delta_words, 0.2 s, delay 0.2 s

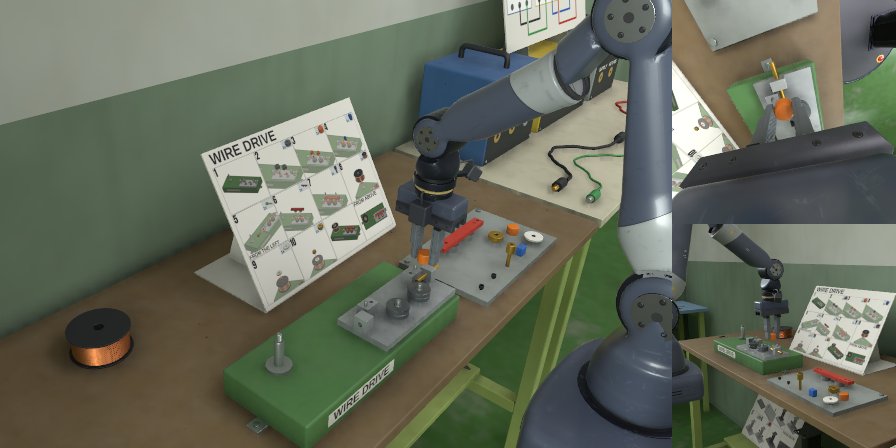R 181 592 948, 0 100 1, 77 0 -64, 25. Base. Camera 719, 2 49 87, 100 -4 0

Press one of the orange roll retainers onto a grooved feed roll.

R left 44 down 6 near 78 tipaway 0 close 24 B500500500
